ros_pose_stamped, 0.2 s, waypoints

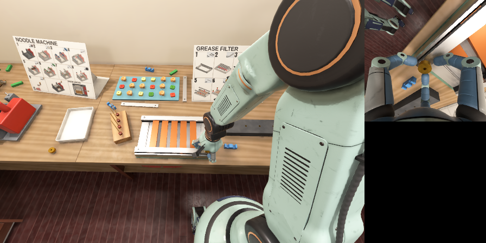R 297 98 46, 0 0 -100, 97 24 0, 37, tips 0 -26 132, 23 13 133, -23 13 132. Base. Head 0 57. Camera 38 210 696, 54 0 -84, 0 -100 0
pose: {position: {x: 0.2967, y: 0.0984, z: 0.0461}, orientation: {x: -0.616, y: -0.788, z: -0.002, w: 0.000}}
gripper: {position: 0.0371}
thumb: {thumb_x: 0.0000, thumb_y: -0.0265, thumb_z: 0.1324}
index: {index_x: 0.0232, index_y: 0.0130, index_z: 0.1325}
middle: {middle_x: -0.0230, middle_y: 0.0134, middle_z: 0.1320}
base: {forward: 0.0000, left: 0.0000, turn_left: 0.000}
head: {pan: 0.001, tilt: 1.002}

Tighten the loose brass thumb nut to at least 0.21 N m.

pose: {position: {x: 0.2968, y: 0.0982, z: 0.0462}, orientation: {x: -0.418, y: -0.908, z: -0.001, w: 0.001}}
gripper: {position: 0.0373}
thumb: {thumb_x: 0.0000, thumb_y: -0.0256, thumb_z: 0.1320}
index: {index_x: 0.0231, index_y: 0.0130, index_z: 0.1326}
middle: {middle_x: -0.0233, middle_y: 0.0131, middle_z: 0.1320}
base: {forward: 0.0000, left: 0.0001, turn_left: 0.000}
